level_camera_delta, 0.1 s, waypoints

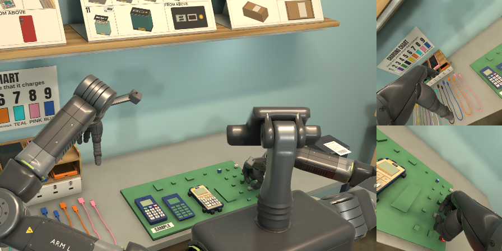R 270 837 1183, 0 100 0, -43 0 90, 1, tips 17 35 106, 18 59 108, 7 43 74, -10 40 66, -22 39 60. L -214 561 916, 0 100 0, 49 0 -87, 96, tips 15 12 123, 21 -106 124, 4 -106 125, -13 -107 122, -28 -104 102. Base. Camera 864, 3 46 89, 100 -6 0

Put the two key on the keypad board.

R498509499500500500503t500498500i500502499m500500500r500500500l500500500 L500500500500500500500 B500500500
